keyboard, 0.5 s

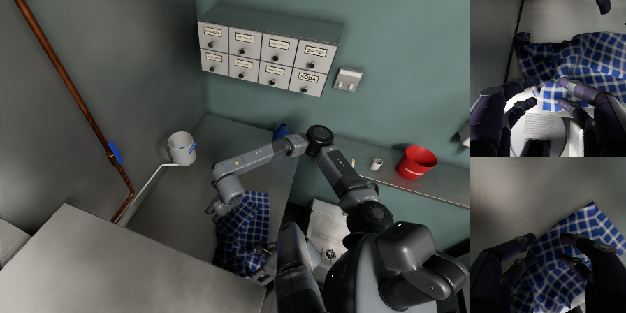R -42 957 482, -15 97 19, 78 0 63, 42, tips 22 -30 176, 22 31 176, -22 31 176, -22 -31 176. L 92 976 270, -49 86 15, 29 0 96, 40, tips 22 30 176, 22 -29 176, -22 -30 176, -22 30 176. Camera 1078, 1 77 64, 100 -1 0

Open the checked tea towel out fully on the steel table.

L> d2 f11 s2 e1 l1
